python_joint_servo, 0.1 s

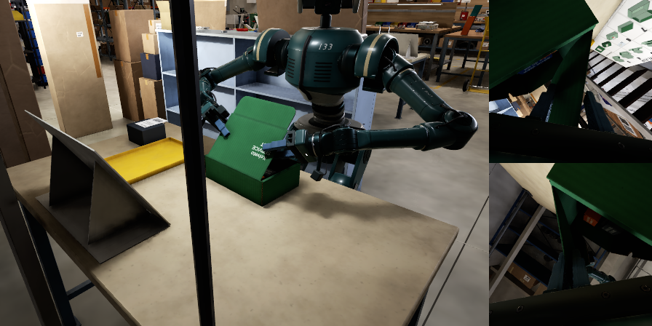R joints 41 58 -58 115 -68 26 -100, 448 -77 145, 32 90 -30, -71 2 -71, 8. L joints 37 60 -53 112 -60 31 -110, 453 104 139, 31 -90 -30, 70 0 71, 44. Torso joints 370. Base. Camera 1152 644 527, -66 -61 -43, -68 74 -1
right.servo_j([0.712, 1.010, -1.008, 2.008, -1.181, 0.458, -1.744])
right.gripper.move(0.008)
left.servo_j([0.652, 1.043, -0.929, 1.957, -1.039, 0.543, -1.914])
left.gripper.move(0.044)
torso.move(0.370)
base.move(0.000, 0.000, 0.000)

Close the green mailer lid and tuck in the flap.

right.servo_j([0.711, 1.011, -1.006, 2.008, -1.178, 0.459, -1.749])
right.gripper.move(0.006)
left.servo_j([0.603, 1.068, -0.878, 1.943, -0.973, 0.581, -1.994])
left.gripper.move(0.049)
